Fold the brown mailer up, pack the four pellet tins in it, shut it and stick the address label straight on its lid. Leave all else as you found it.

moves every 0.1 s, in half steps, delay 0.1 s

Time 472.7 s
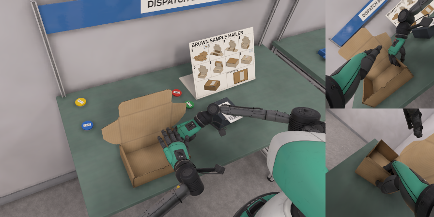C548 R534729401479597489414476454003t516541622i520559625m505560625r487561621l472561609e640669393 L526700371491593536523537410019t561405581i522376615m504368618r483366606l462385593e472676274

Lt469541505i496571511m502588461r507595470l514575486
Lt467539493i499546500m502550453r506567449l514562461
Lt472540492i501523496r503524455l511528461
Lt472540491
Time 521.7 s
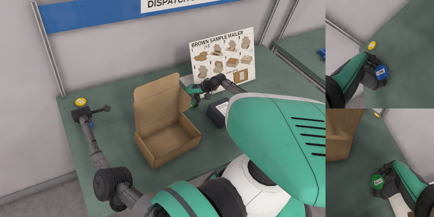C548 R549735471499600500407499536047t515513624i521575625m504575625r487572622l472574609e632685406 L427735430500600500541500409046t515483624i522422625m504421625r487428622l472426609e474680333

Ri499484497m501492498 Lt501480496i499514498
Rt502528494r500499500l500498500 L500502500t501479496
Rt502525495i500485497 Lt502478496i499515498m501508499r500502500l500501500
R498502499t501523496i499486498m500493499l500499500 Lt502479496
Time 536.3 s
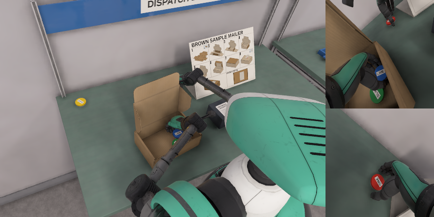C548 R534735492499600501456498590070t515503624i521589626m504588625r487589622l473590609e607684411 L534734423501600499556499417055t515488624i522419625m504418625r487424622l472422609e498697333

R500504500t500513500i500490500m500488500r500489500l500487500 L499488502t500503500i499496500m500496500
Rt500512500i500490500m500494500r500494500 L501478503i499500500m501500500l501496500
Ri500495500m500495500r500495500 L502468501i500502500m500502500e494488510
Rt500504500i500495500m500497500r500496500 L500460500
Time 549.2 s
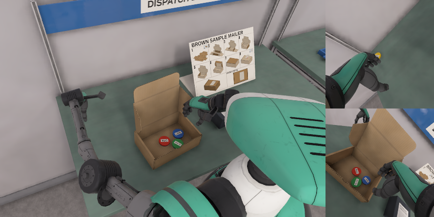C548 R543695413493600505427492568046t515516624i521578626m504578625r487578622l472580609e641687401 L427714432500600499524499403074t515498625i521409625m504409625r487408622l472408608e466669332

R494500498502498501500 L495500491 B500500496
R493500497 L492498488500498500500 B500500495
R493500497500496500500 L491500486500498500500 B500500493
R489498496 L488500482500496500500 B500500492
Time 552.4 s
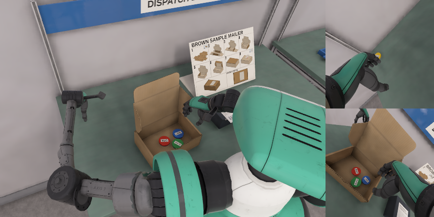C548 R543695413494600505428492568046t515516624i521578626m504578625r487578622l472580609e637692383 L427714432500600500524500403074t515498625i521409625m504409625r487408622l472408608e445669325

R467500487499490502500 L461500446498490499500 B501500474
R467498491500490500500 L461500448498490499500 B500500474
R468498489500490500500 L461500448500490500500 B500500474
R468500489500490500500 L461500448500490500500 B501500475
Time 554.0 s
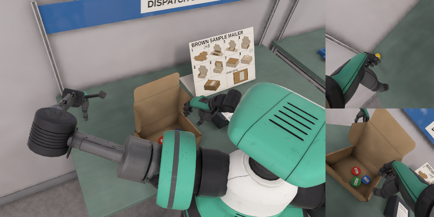C548 R544695413494600505428492569046t515516624i521578626m504578625r487578622l472580609e635691372 L428714433500600499523499403074t515498625i521409625m504409625r487408622l472408608e444621339

R479500494500494500500 L475500466500494500500 B500500484
R480498492502494501500 L476500469500494500500 B501500484
R481498493 L477500471500494500500 B500500485
R483500493500496500500 L481500473 B501500487
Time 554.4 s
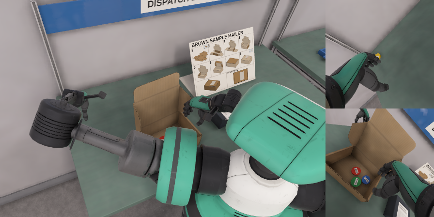C548 R544695413494600506428491569046t515516624i521578626m504578625r487578622l472580609e635691370 L428714433500600500524500403074t515498625i521409625m504409625r487408622l472408608e446618342

R484500496499494502500 L482498475498496499500 B500500488
R486500497499494502500 L483498478498496499500 B500500489
R488500497500496500500 L487500480500496500500 B500500490
R489498496 L488500482500496500500 B501500491
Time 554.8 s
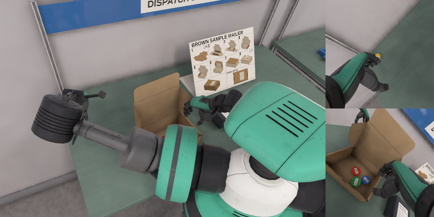C548 R544695414493600505428491569046t515516624i521578626m504578625r487578622l472580609e634690368 L428714433501600499523499403074t515498625i521409625m504409625r487408622l472408608e447616343

R491498496500498500500 L489500485499496502500 B500500492
R493500497 L489498489 B500500494
R493500497500498500500 L492498488500498500500 B500500495
R495498496500498500500 L495500491 B500500496
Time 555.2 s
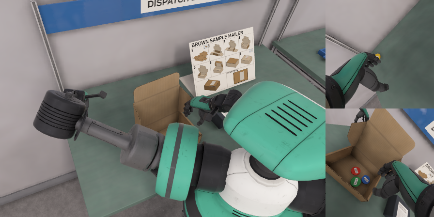C548 R544695413493600505428491569046t515516624i521578626m504578625r487578622l472580609e634690367 L428714433500600499523500403074t515498625i521409625m504409625r487408622l472408608e448615344

R496498499500498500500 L498500495
L497500497 B500500499
R500500500
L500500500
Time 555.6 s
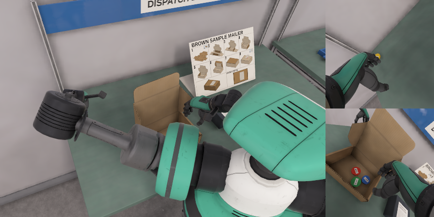C548 R544695413493600505428492569046t515516624i521578626m504578625r487578622l472580609e634690367 L428714433500600500523499403074t515498625i521409625m504409625r487408622l472408608e447615344

hold
hold
L499500504500498500500i500501500m500501500
L487502523502490501500t500499500r500501500
L475506546502482501500l500501500
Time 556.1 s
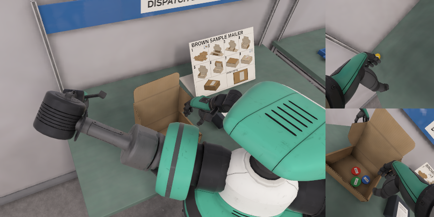C548 R544695413493600505428491569046t515516624i521578626m504578625r487578622l472580609e634690367 L427714434500600500524499403074t515498625i521409625m504409625r487408622l472408608e448616346

L468508558502476501500t501496500i500503500m500501500
L468508563502474501500t500499500i500501500r500501500
L468506563504474501500t500497500i500502500m500502500
L468506558503476503500t500499500m499500500r500501500
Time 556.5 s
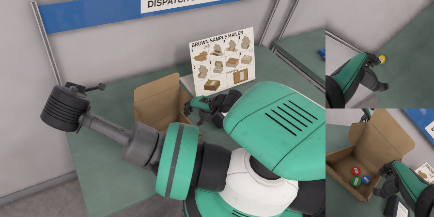C548 R544695413493600505428492569046t515516624i521578626m504578625r487578622l472580609e634690367 L421716446500600500540500408070t515495625i521411625m504410625r487409622l473412609e447623355

L474508550501480503500t500500499i500499500m500501500
L479510541502482501500t500501500i500499500r500501500l499497499e494560519
L480510533502484501500t500501500i500499500e499548519
L480508529501484503500i500501500r500501500
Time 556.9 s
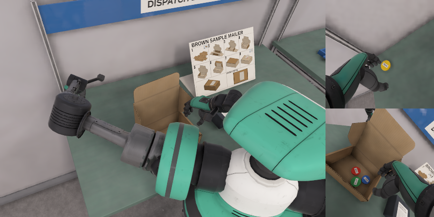C548 R544695413493600505428491569046t515516624i521578626m504578625r487578622l472580609e634690367 L417718456500600501553501415070t515495624i521411625m504411625r487410622l473412609e446635360

L480510529501484503500t500499500
L485512533502486501500
L490516535502488501500
L491522529500490500500
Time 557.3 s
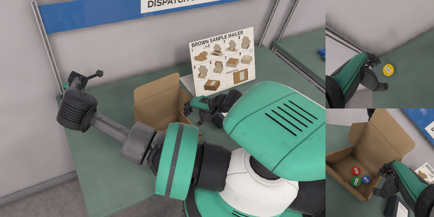C548 R544695413493600505428492569046t515516624i521578626m504578625r487578622l472580609e634690367 L413720462499600502562502421069t515495624i521412625m504411625r487411622l473412609e451635370

L491526522500492500500
L491526518500492500500
L492520514e523512533
L497508507
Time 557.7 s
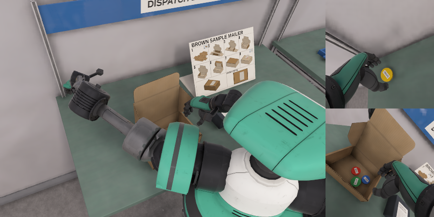C548 R544695413493600505428492569046t515516624i521578626m504578625r487578622l472580609e634690367 L411726467499600501566501425068t515495624i521412625m504411625r487411622l473412609e457638379

hold
hold
hold
hold
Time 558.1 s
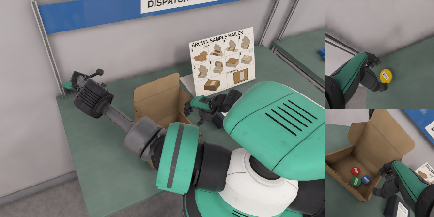C548 R544695413493600505428492569046t515516624i521578626m504578625r487578622l472580609e634690367 L411726467499600501566502425068t515495624i521412625m504411625r487411622l473412609e457638380

L506518496499500497500e522492526
L501518498500500500500e539484543
L493504501
hold
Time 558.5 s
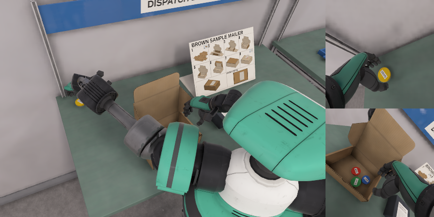C548 R544695413493600505428491569046t515516624i521578626m504578625r487578622l472580609e634690367 L411728467499600501566501425068t515495624i521412625m504411625r487411622l473411609e462636385

hold
hold
hold
hold
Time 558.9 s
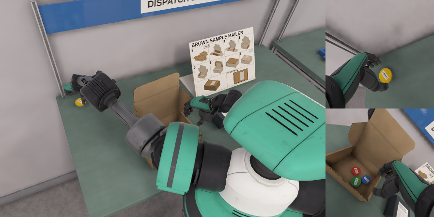C548 R544695413493600505428492569046t515516624i521578626m504578625r487578622l472580609e634690367 L410728467499600501566502425068t515495624i521412625m504411625r487411622l473411609e462636385

hold
hold
hold
hold
hold
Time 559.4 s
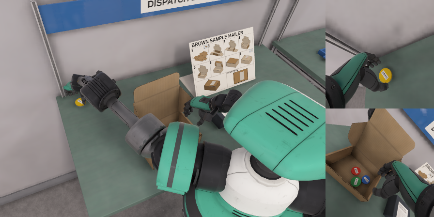C548 R544695413493600505428492569046t515516624i521578626m504578625r487578622l472580609e634690367 L411728467499600501566502425068t515495624i521412625m504411625r487411622l473411609e462636385

hold
R500500500e497506501 L501500498e499500497
R500502500 Le494502493
R500504500 L501504498e489508489
R500504500 L500504500e487510488
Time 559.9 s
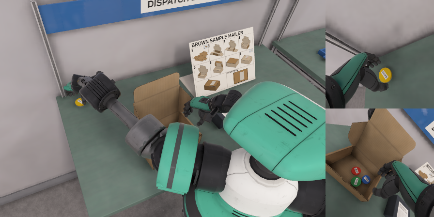C548 R544696413493600505428492569046t515516624i521578626m504578625r487578622l472580609e634691367 L411729467499600501566502425068t515495624i521412625m504411625r487411622l473411609e461637384

R500506500e502504501 L500506500e489514489
R500506500e496512494 L500506500e489514489
R501508498 L498508499e491516490
R501510498 L500510500e492516493
